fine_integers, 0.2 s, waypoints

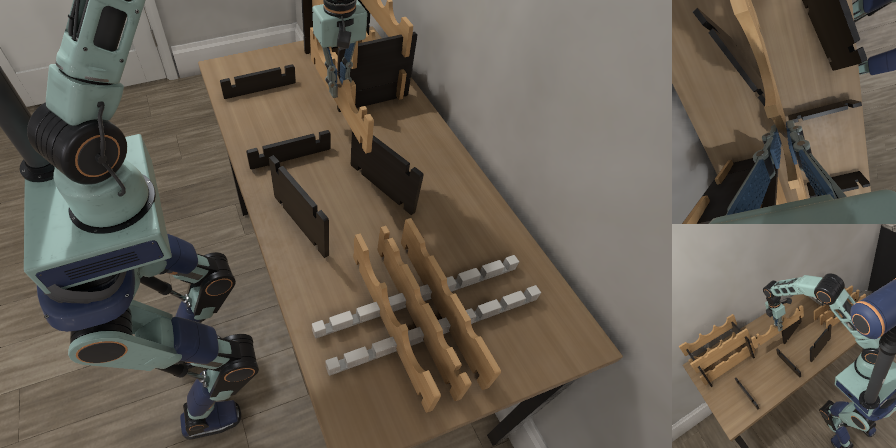R 534 171 966, 0 0 -100, -100 0 0, 11. Base. Camera 206 -662 1642, 22 56 -80, 93 -36 1
53422,17138,96632,22155,-22194,-1,1113,0,0,0

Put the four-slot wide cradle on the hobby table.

52255,22505,95732,22204,-22196,-45,36,-14,-4,0
